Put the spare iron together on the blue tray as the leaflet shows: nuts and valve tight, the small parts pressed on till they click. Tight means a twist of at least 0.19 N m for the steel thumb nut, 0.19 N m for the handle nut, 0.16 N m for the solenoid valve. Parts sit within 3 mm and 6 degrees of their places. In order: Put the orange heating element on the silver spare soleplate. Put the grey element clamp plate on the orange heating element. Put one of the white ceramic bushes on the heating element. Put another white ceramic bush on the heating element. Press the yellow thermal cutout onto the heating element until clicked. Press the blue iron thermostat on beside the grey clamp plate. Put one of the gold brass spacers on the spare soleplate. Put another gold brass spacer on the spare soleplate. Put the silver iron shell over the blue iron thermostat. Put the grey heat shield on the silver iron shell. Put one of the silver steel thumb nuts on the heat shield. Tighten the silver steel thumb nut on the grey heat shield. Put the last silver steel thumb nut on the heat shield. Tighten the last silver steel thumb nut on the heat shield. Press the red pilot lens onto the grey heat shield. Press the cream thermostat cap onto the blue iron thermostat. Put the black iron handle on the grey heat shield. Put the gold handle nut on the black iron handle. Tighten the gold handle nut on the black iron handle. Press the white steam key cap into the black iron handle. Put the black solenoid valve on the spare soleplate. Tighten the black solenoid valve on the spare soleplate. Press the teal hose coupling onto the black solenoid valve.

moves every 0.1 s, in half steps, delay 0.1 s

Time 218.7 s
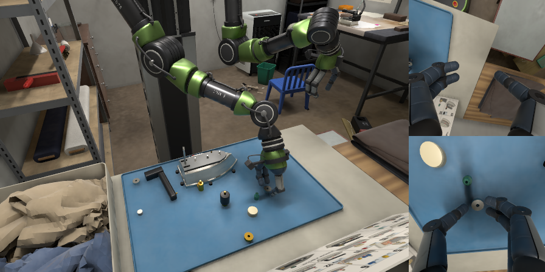C536 R541648376499600503466497594030t500476645i512523647m488523647e465560429 L596600440500600499585500553060t500539637i512462638m488462638e525576489

R498510500
hold
hold
hold
Rt500503501i500496500m500495500
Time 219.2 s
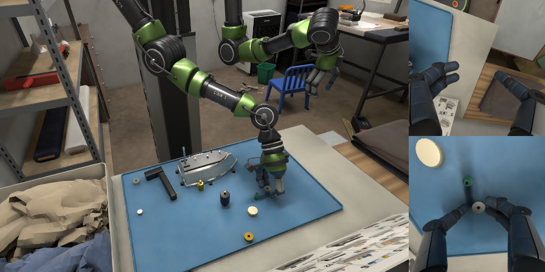C536 R541649376500600503466497594029t500477645i512523647m488523647e466560429 L596600440500600499585500553060t500539637i512462638m488462638e525576489

Rt500508500i500492500m500492500
Rt500503499i500497499m500497499
Rt500509497i500494498m500494498
Rt500511496i500491497m500491497
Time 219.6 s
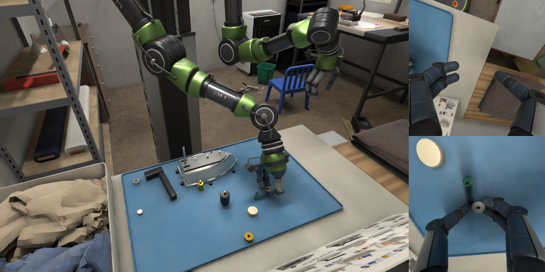C536 R541650376500600503466497594019t500481645i512517646m488517646e466560429 L596600440500600499585500553060t500539637i512462638m488462638e525576489

hold
hold
hold
R490482503
R477468508
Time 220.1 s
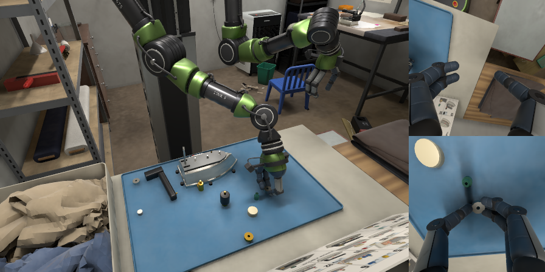C536 R541649376499600503466497594014t500484644i512515646m488515646e465560429 L596600440500600499585500553060t500539637i512462638m488462638e525576489

R448454517
R421450527
R398452537
R388454542
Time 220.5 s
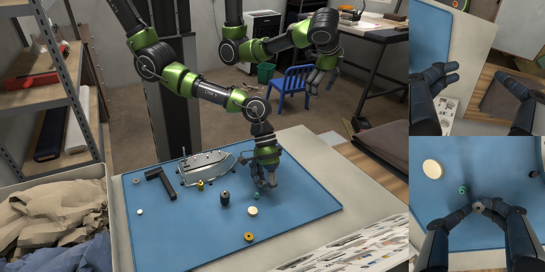C536 R532642379500600503466497594014t500484644i512515646m488515646e450569437 L596600440500600499585500553060t500539637i512462638m488462638e525576489

R385460546502500502500
R387462548
R387462548
R385458548
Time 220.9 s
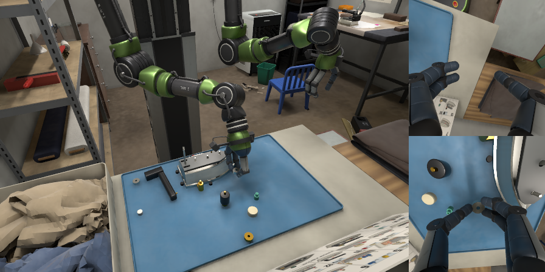C536 R513635387500600503466497594014t500484644i512515646m488515646e431575447 L596600440500600499585500553060t500539637i512462638m488462638e525576489

R385456546
R387460544
R400476539
R416494534
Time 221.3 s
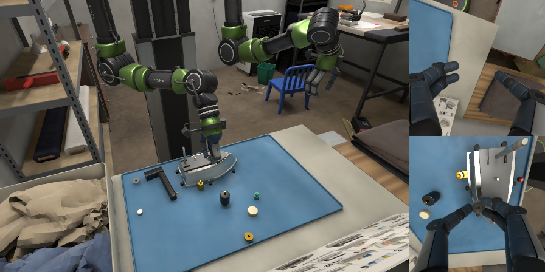C536 R491628396499600503466497594014t500484644i512515646m488515646e414576457 L596600440500600499585500553060t500539637i512462638m488462638e525576489

R448510521
R473516512
R492512503
hold
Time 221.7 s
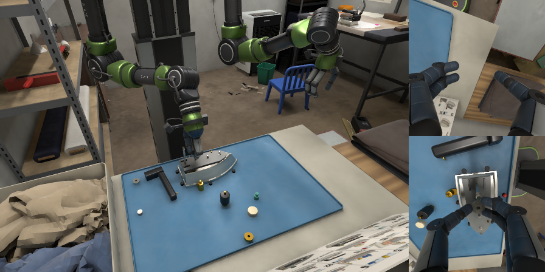C536 R484630398499600504466496594014t500484644i512515646m488515646e408576461 L596600440500600499585500553060t500539637i512462638m488462638e525576489

hold
hold
hold
hold
hold
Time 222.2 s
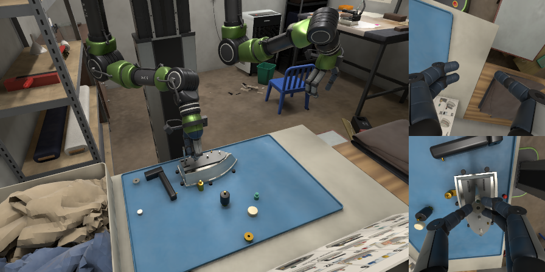C536 R484630398499600504466496594014t500484644i512515646m488515646e408576461 L596600440500600499585500553060t500539637i512462638m488462638e525576489

hold
R502502502500500502500
R506504503
R506508503
R502508502
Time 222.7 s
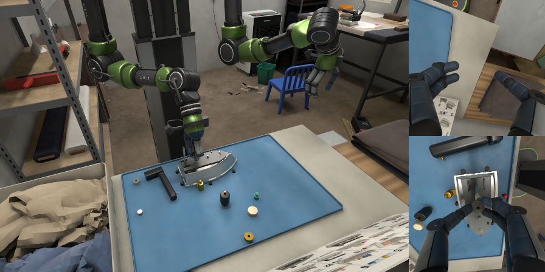C536 R485631399498600504466496594014t500484644i512515646m488515646e409576460 L596600440500600499585500553060t500539637i512462638m488462638e525576489

R498508502
R498506502
hold
R498502502
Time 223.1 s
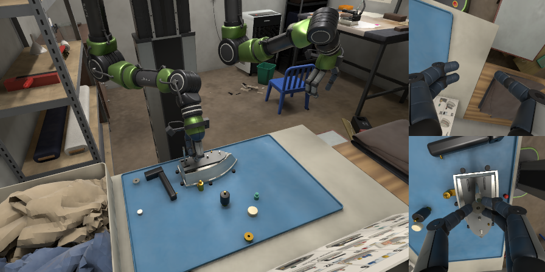C536 R485632399498600504466496594014t500484644i512515646m488515646e409576460 L596600440500600499585500553060t500539637i512462638m488462638e525576489

hold
hold
R498504502
hold
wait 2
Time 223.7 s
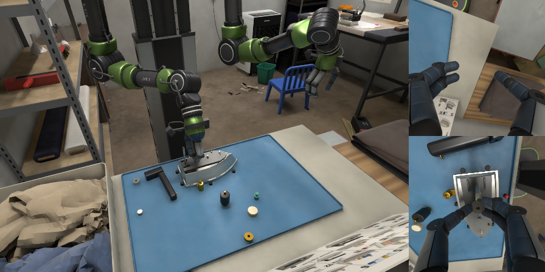C536 R485632399498600504466496594013t500484644i512515646m488515646e409576460 L596600440500600499585500553060t500539637i512462638m488462638e525576489

R498502504496500498500
R496500504495500493500
R496500504495500493500
hold
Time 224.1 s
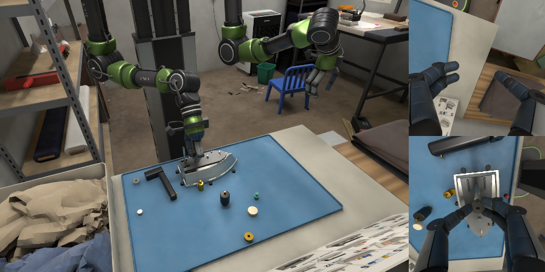C536 R485632399500600501466499594013t500484644i512515646m488515646e407576461 L596600440500600499585500553060t500539637i512462638m488462638e525576489

R498506502
R498508502
R498508504
hold
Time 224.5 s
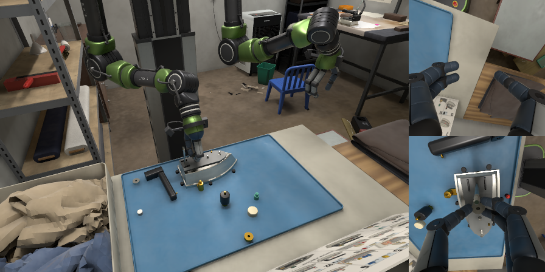C536 R485632399501600501466500594013t500484644i512515645m488514645e407575462 L596600440500600499585500553060t500539637i512462638m488462638e525576489

hold
hold
R494502501498500496500
R492498503497500492500
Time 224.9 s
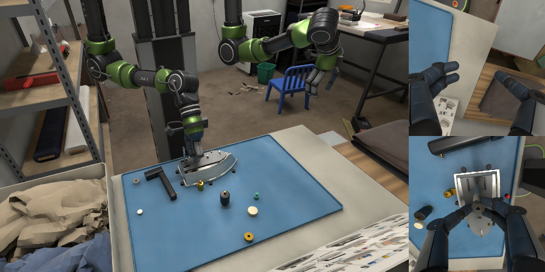C536 R485632399502600500466500594013t500484644i512515645m488514645e406575462 L596600440500600499585500553060t500539637i512462638m488462638e525576489

R492498503497500492500
hold
R498502500
R500506500
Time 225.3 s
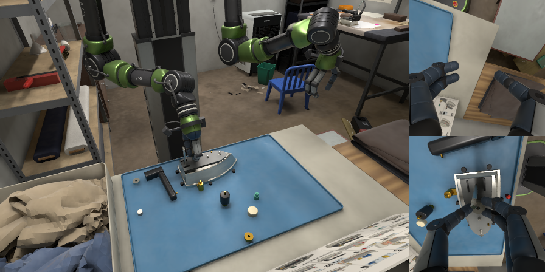C536 R485632399505600499466502594013t500484644i512515646m488515646e404575463 L596600440500600499585500553060t500539637i512462638m488462638e525576489

Rt500506498i500492497
R498504502
hold
hold
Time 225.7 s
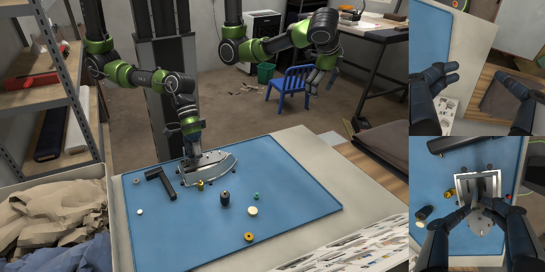C536 R485633399505600499466502594013t500484644i512515646m488515646e404575463 L596600440500600499585500553060t500539637i512462638m488462638e525576489

hold
R498506502
R498514502
hold
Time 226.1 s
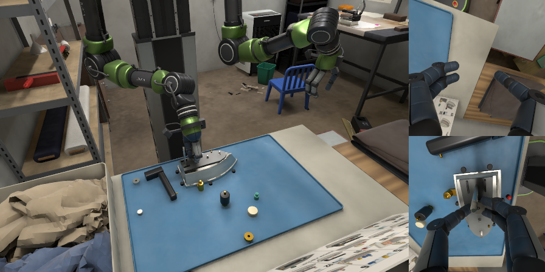C536 R485634399505600499466502594013t500484644i512515646m488515646e404575463 L596600440500600499585500553060t500539637i512462638m488462638e525576489

hold
hold
R498500502
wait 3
R498498502
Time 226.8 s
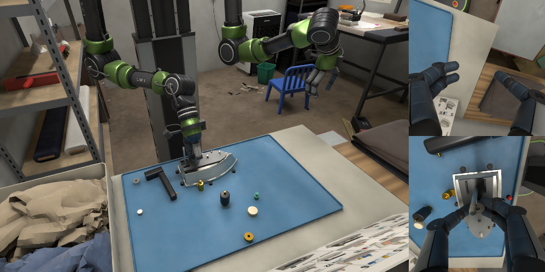C536 R485634399505600499466502594013t500484644i512515645m488514645e404575463 L596600440500600499585500553060t500539637i512462638m488462638e525576489

hold
L498498502
hold
Ri500494498m500495498
Rt500503499i500497499m500498499
Rt500499500i500501500m500501500
Rt500498500i500502500m500502500
Rt500497500i500503500m500503500
Rt500497500i500504500m500504500
Rt500493500i500507500m500509500
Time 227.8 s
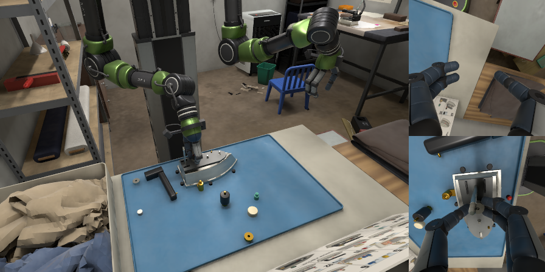C536 R485634399505600499466502594021t500480644i512518645m488518646e404575463 L596600440500600499585500553060t500539637i512462638m488462638e525576489

Rt500493501i500507501m500508501
Ri500506501
Rt500497501
hold
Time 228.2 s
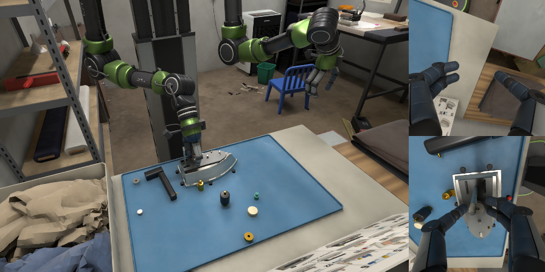C536 R485634399505600499466502594034t500474645i512525646m488525646e404575463 L596600440500600499585500553060t500539637i512462638m488462638e525576489

R499502508502500504500m500501500
R498506518503500508500i500501500
R498506520503500510500
hold
R499502508
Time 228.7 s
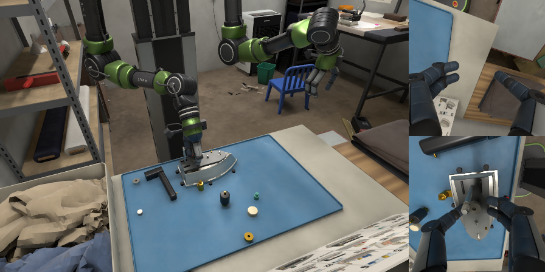C536 R484635401500600500466500594036t500473645i512526646m488526646e405575462 L596600440500600499585500553060t500539637i512462638m488462638e525576489

hold
hold
R498502504
R494500503502500500500
R488500503
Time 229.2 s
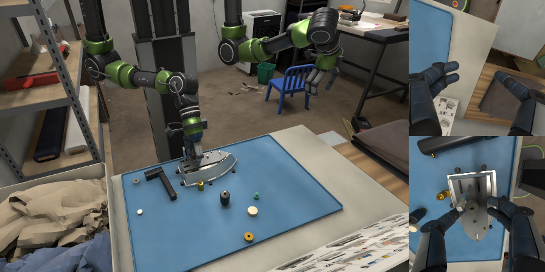C536 R484635402500600501466499594037t500472646i512526646m488526646e405575462 L596600440500600499585500553060t500539637i512462638m488462638e525576489

R486498503
R484498504t500502500
R484496504
R484496504
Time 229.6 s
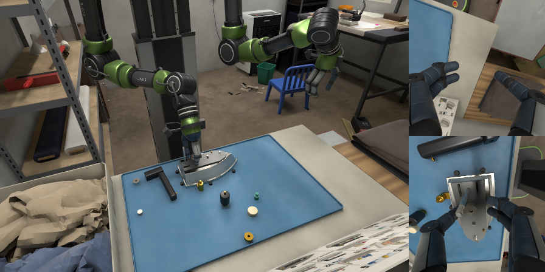C536 R482635402500600501466499594038t500470646i512526646m488526646e403575463 L596600440500600499585500553060t500539637i512462638m488462638e525576489

R483496506t500505499
R485498509
R487498511t500506498
R487498513
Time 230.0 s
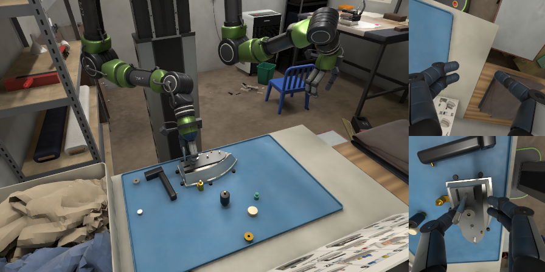C536 R480634403500600501466499594039t500470646i512526646m488526646e401574465 L596600440500600499585500553060t500539637i512462638m488462638e525576489

R489498515t500507498
R490498517t500507498
R494498518500500500500
R498498518t500506499
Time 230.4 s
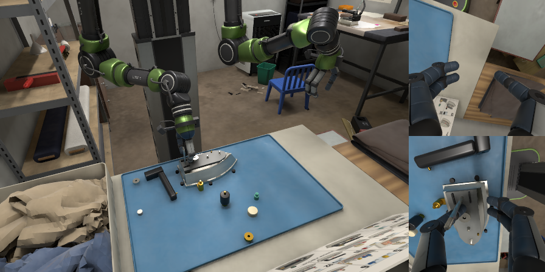C536 R478634405500600501467499594034t500474645i512526646m488526646e399574466 L596600440500600499585500553060t500539637i512462638m488462638e525576489

R500500518
R501500516t500503500
R503500516t500501500
R504498516t500499500
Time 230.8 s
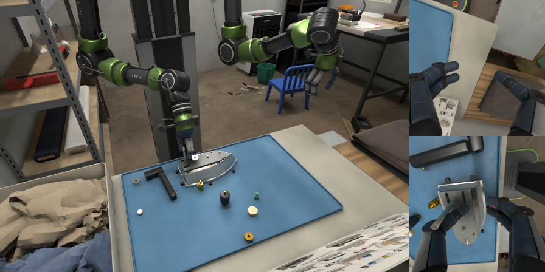C536 R478635407500600501467499594031t500477644i512526646m488526646e398574466 L596600440500600499585500553060t500539637i512462638m488462638e525576489

R506498517t500498501
R508498517t500497501
R509498515t500497501
R511498511t500497501
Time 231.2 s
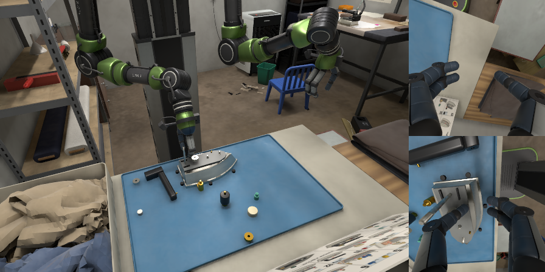C536 R479634410500600501467499594033t500475645i512526646m488526646e397573465 L596600440500600499585500553060t500539637i512462638m488462638e525576489

R511498509t500497501
R513498509t500497501
R513500507
R514500505t500497500
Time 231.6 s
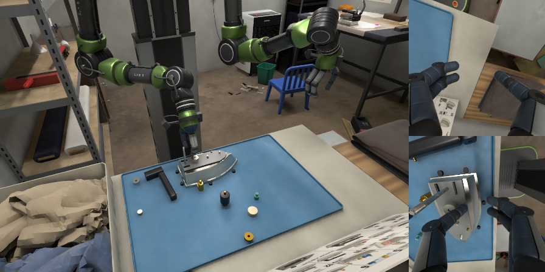C536 R481634411500600501467499594034t500474646i512526646m488526646e398574464 L596600440500600499585500553060t500539637i512462638m488462638e525576489

R512500501t500497500
R512500497t500497500
R513500495
R513500493
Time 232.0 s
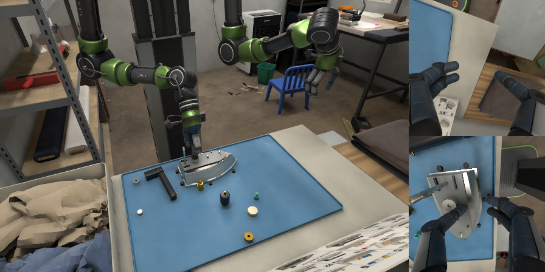C536 R484634411500600501466499594035t500474645i512526646m488526646e400574462 L596600440500600499585500553060t500539637i512462638m488462638e525576489

R511500491
R509500489
R507500487t500497501
R505500486t500496501
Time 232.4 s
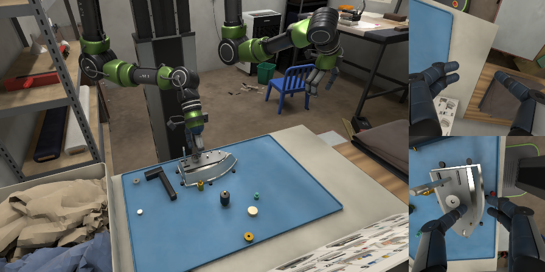C536 R486634409500600501466499594035t500474645i512526646m488526646e402575462 L596600440500600499585500553060t500539637i512462638m488462638e525576489

R503500484
R501502484
R499502486
R497500486t500497500
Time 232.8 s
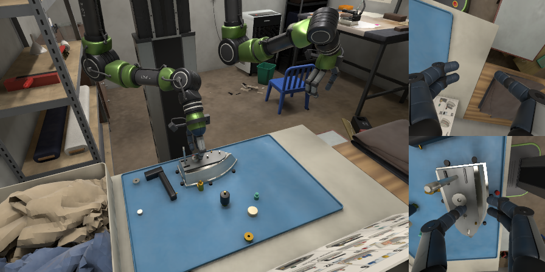C536 R487635407500600501466499594037t500472646i512526646m488526646e404575461 L596600440500600499585500553060t500539637i512462638m488462638e525576489

R495500487
R495500487
R491500489t500499500
R489500489
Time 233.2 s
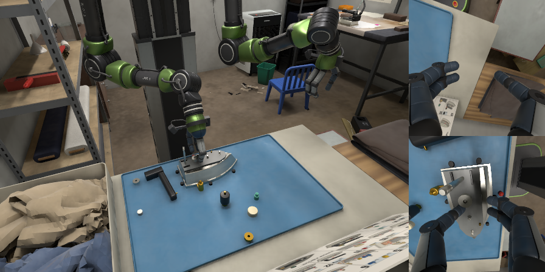C536 R486635404500600501466499594039t500470646i512526646m488526646e405575461 L596600440500600499585500553060t500539637i512462638m488462638e525576489

R487498493t500501500
R487498493t500502500
R484498495t500503500
R484500497t500504500
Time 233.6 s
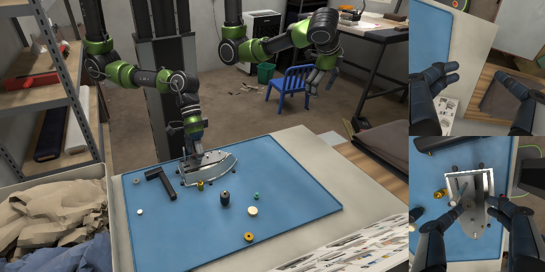C536 R484634402500600501466499594039t500470646i512526646m488526646e405575462 L596600440500600499585500553060t500539637i512462638m488462638e525576489

R482500500
R482502500t500505499
R482502502
R482502504t500506499
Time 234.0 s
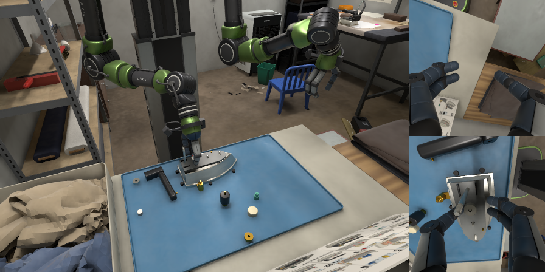C536 R482635402500600501466499594039t500470646i512526646m488526646e403575463 L596600440500600499585500553060t500539637i512462638m488462638e525576489

R483500508t500506499
R485500511t500507498
R487500513
R489502515t500508498
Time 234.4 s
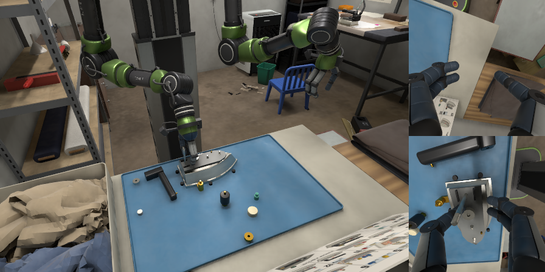C536 R479635403500600501467499594038t500471646i512526646m488526646e401574465 L596600440500600499585500553060t500539637i512462638m488462638e525576489

R490500517
R492500517t500508499
R496498520
R498498518
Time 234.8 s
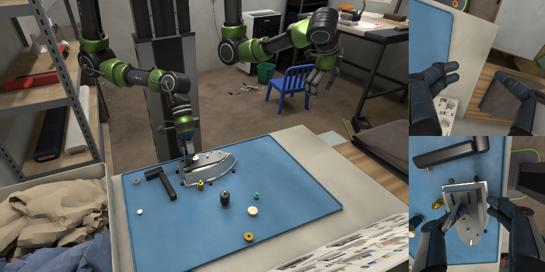C536 R478635405500600501467499594032t500477645i512526646m488526646e399574466 L596600440500600499585500553060t500539637i512462638m488462638e525576489

R498498518t500502499
R499500516
R501500516t500499500
R505498514t500497501
